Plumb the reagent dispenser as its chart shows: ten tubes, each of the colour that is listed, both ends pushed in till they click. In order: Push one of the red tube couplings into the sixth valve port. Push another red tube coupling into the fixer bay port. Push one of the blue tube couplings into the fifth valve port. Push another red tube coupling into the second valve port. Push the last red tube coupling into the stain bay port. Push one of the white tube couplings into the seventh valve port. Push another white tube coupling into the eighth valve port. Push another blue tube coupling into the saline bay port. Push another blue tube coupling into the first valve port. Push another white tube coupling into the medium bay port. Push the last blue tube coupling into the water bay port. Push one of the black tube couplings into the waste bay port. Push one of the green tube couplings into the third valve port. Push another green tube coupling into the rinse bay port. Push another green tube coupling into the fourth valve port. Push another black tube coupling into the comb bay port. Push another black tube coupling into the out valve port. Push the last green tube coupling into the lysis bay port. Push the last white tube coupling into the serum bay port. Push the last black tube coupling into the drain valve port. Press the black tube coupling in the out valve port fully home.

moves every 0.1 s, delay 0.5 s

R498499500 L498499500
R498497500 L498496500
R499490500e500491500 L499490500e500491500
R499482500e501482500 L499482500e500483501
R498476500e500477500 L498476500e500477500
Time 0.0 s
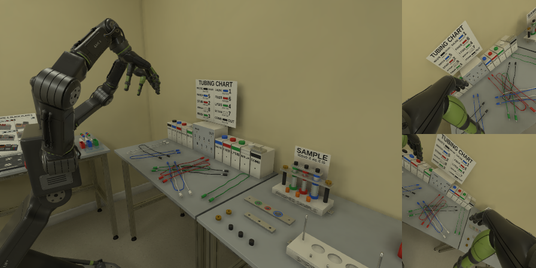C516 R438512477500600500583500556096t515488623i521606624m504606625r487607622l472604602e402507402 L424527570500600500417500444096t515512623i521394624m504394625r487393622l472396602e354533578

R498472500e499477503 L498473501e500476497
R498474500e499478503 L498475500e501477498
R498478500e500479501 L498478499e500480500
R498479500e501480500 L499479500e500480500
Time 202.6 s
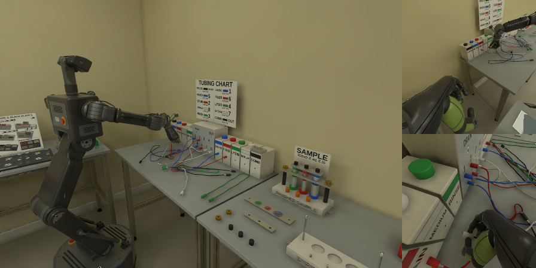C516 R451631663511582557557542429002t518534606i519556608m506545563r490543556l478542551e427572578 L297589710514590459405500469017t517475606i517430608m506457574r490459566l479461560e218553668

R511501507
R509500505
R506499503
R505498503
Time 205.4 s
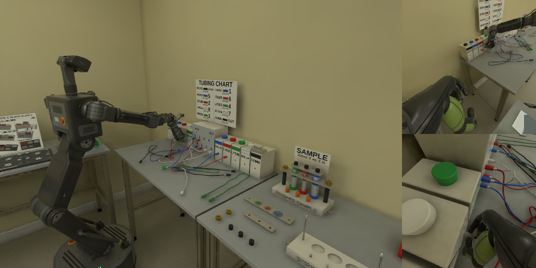C516 R462633671512582556555542428001t517534606i518557608m506545563r490543556l478542551e420572590 L297589710514590459405500469017t517475606i517430608m506457574r490459566l479461560e218553668

R500499498
R499499498
hold
hold
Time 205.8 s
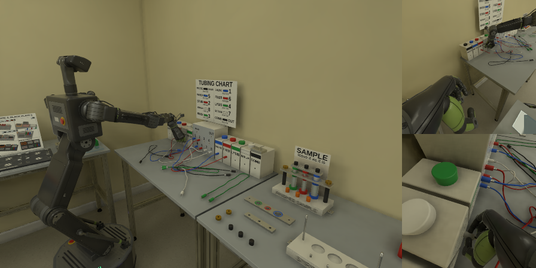C516 R462633671512582556555542428001t517534606i518557608m506545563r490543556l478542551e420572590 L297589710514590459405500469017t517475606i517430608m506457574r490459566l479461560e218553669

R501499499t503513494i503487493 L508502496500499500500
R502499500t501504498i501495498 L519506493500497500500
Rt500499500i500501500 L530509488500490500500
R502499500t500497500i500503500 L538512485500482500500
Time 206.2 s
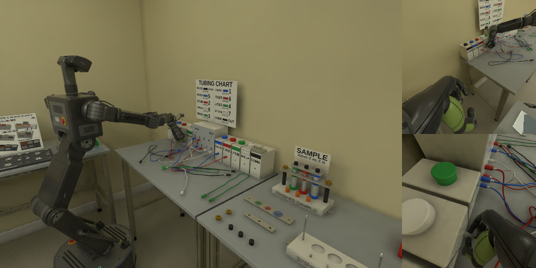C516 R461633671512582557555542428001t518534606i518556608m506545563r490543556l478542551e421572589 L297589710514590459405500469017t517475606i517430608m506457574r490459566l479461560e218553668

Rt500495500i499504499 L543513483500478500500
R501498498t499489501i498513499m500499505r500500503l500498504 L544513482501477500500
R498492493t499490500i499511499m500499506r500499504l500499503 L543513480501477500500
R497483485t499496500i499506500m500500506r500498507l501498506 L542512480500477500500
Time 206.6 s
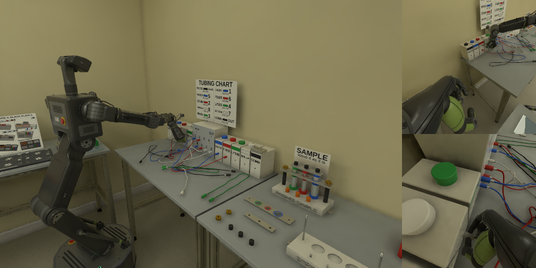C516 R461633671512582556555542428003t518534606i518558608m506545563r490543556l478542551e421572589 L305592708517590459407500462017t517475606i517430608m506457574r490459566l479461560e219554669

R496473474t500501499m500500506r500499504l500500503e521488471 L543512480500477500500
R495466466500498500500t500502500m500499505r500501503l500500503 L543512481501476499500
R495468463499491499500r500500502l500500502 L543512482501476499500
R495473463497485498500r500500502 L543512484500476500500
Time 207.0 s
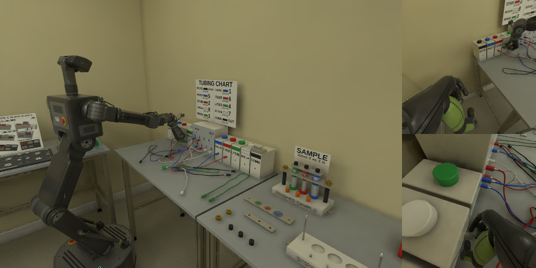C516 R462632670512582557555542428018t517523607i517569607m506544567r490542559l478541553e422572588 L323599702528590467425499434017t517475606i517430608m506457574r490459566l479461560e221556671

R494477466497481498500m500500501 L544513485500476500500e560526519
R494479469497479498500r500499501l501500501 L545514485501476500500
R495482471497479497500r500499501 L543514485501476500500
R496484473498479496500r500499501l500499501 L542514484500476500500
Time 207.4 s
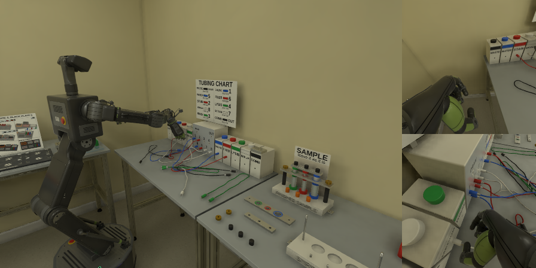C516 R460619658510582557560541431017t517524606i517569608m506543573r490542563l478540558e432566572 L342604694538590479451500413017t517475606i517431608m506457574r490459566l479461560e234563679

R495487474498479496500l500499501e504488464 L541513484500476500500
R495487475498479496500 L541512484501476500500
R495487476498478496500 L539511485501477501500e569512480
R494487476499478496500 L536511487500479501500e561508477
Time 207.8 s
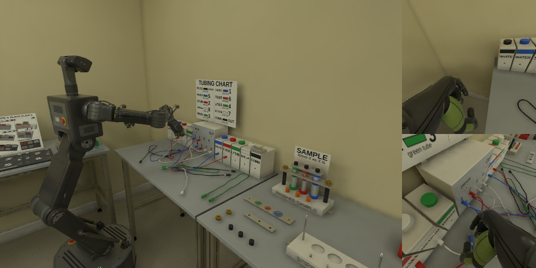C516 R457610644497584554579535450017t517524606i517569608m506543574r490541565l479540559e437562554 L362610688543590493484500401017t517475606i517431608m506457574r490459566l479461560e262575684

R495487477500479496500 L527507490500486500500e543504481
R495487479500479496500 L517505493500494500500
R494487480500479496500 L506502498
R494488480500479496500 L500500500
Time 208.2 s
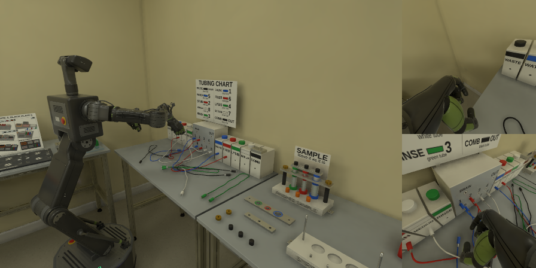C516 R455605633486586549593529477017t517524606i517569608m506543574r490540566l479539560e438558538 L380616682543590508519500402017t517475606i517431608m506457574r490459566l479461560e293583678

R495490479500479496500
R496491479501479496500
R497490480502479496500
R497489480502478496500
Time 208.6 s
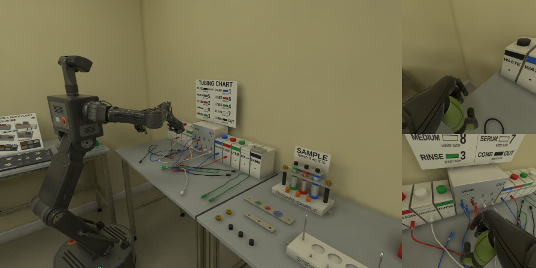C516 R453600623477587543597523507017t517524606i517569608m506543574r490540566l479539560e436554523 L389619679541590514532500405017t517475606i517431608m506457574r490459566l479461560e305584673

R496489481502478496500
R495490482502478496500
R495491483503478496500
R496491483503479497500
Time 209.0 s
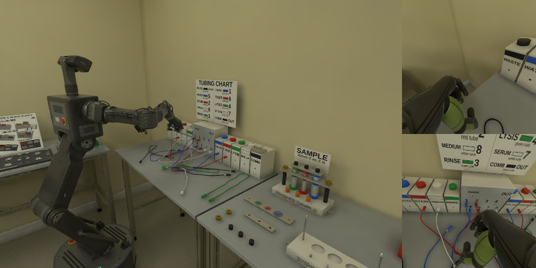C516 R451597614470588536591516538017t517524606i517569608m506543574r490540566l479539560e431552511 L389619679541590514532500405017t517475606i517431608m506457574r490459566l479461560e305584673

R497491484503479497500
R497492486503478497500
R497494488503479497500
R497496491504481498500
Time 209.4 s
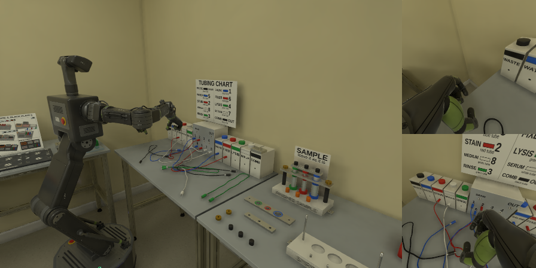C516 R449592605464589527572509569017t517524606i517569608m506543574r490540566l479539560e427549502 L389619679541590514532500405017t517475606i517431608m506457574r490459566l479461560e305584673

R497497495503485499500
R497498498502490499500
R498498499501495499500
hold
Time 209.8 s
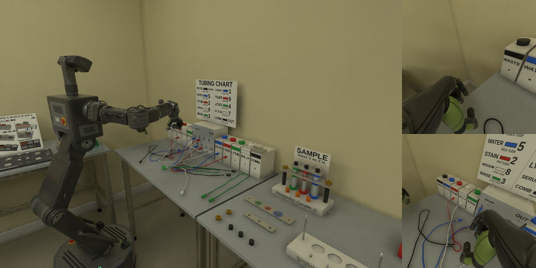C516 R449590599461590520551503586017t517524606i517569608m506543574r490540566l479539560e425548499 L389619679541590514532500405017t517475606i517431608m506457574r490459566l479461560e305584673

hold
hold
hold
hold
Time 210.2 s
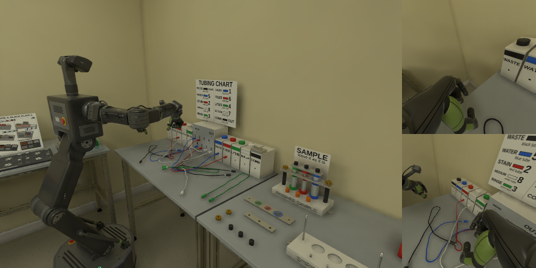C516 R448589598459590517537499593017t517524606i517569608m506543574r490540566l479539560e425549500 L389619679541590514532500405017t517475606i517431608m506457574r490459566l479461560e305584673

R497499501 L498499501
L497499501
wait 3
B501498497
B505489487
